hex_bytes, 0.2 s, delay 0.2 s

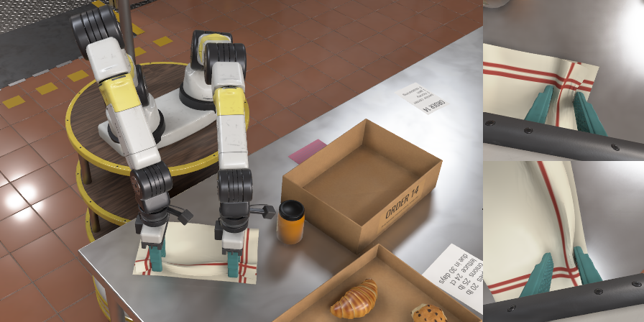R -185 1266 1091, 0 100 -2, -9 -2 -100, 36. L 0 1266 1075, 0 100 -2, -9 -2 -100, 36. Camera 1281, 1 65 76, 100 -1 0

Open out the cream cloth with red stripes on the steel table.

7FE7EE7FF8197FF7FFC327FF7F97F180E809801C2B
